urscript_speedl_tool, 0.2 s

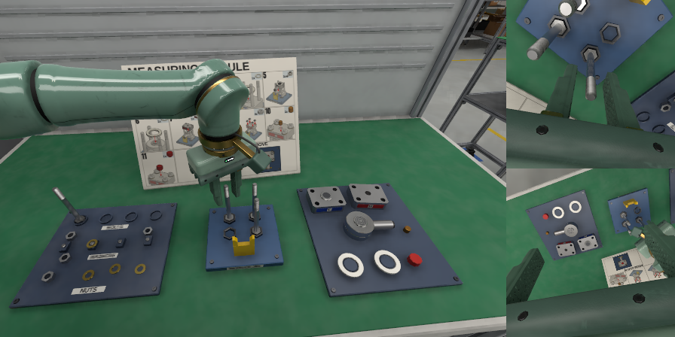R 110 -14 149, 0 100 0, -100 0 0, 110. L -52 349 313, 0 100 0, -83 0 -56, 30. Base. Camera 438, 0 67 75, 100 0 0

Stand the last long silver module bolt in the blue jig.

speedl(in_tool([0.000, 0.000, 0.000, 0.00, 0.00, 0.00]), a=5) # right
rq_move(0) # right
speedl(in_tool([0.001, 0.001, -0.045, 0.00, 0.00, 0.00]), a=5) # left
rq_move(186) # left
set_base([0.000, 0.000, 0.00])
